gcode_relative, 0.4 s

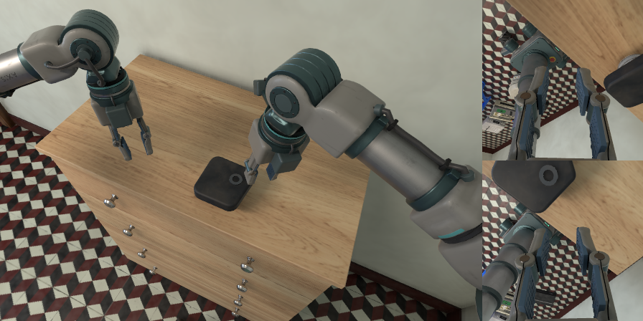R 461 43 179, 5 14 -99, 74 -67 -6, 30. L 402 288 142, -5 -15 -99, 77 -63 6, 30. Base. Camera 176 -52 614, 53 26 -80, 51 -86 6

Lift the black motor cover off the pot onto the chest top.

T1 G91 G1 X3.5 Y-5.5 Z-29.5 A2.0 B-2.3 C16.2 S29.6
T2 G91 G1 X23.0 Y-25.4 Z-15.8 A-2.1 B2.5 C17.0 S29.5
